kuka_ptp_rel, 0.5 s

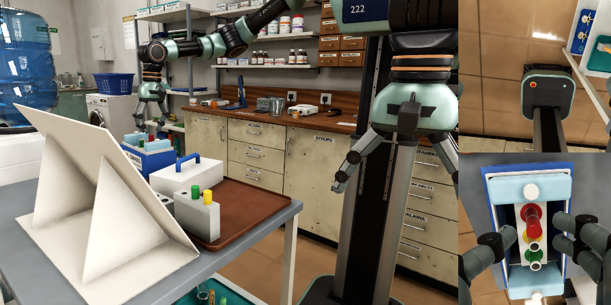R joints 1 58 76 58 -79 -1, 425 -603 1010, 8 -1 -100, 98 -19 8, 32, tips 0 -25 145, 12 24 146, -12 24 146. L joints 42 -12 57 -9 -99 97, 618 130 1038, 0 0 -100, 0 -100 0, 126, tips 0 75 145, 12 -74 147, -12 -74 147. Torso joints 915. Base. Camera 1034 164 1201, -77 -57 -28, -60 80 0

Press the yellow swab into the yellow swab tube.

R: PTP_REL {A1 8.92, A2 -15.13, A3 6.58, A4 -16.45, A5 -11.53, A6 5.15}
R: GRIP(48.2)
R: SET_thumb({thumb_x 0.0, thumb_y -2.5, thumb_z 0.0})
R: SET_index({index_x 0.0, index_y 2.5, index_z 0.0})
R: SET_middle({middle_x 0.0, middle_y 2.4, middle_z 0.0})
L: PTP_REL {A1 -0.05, A2 -0.07, A3 0.08, A4 -0.09, A5 -0.03, A6 0.02}
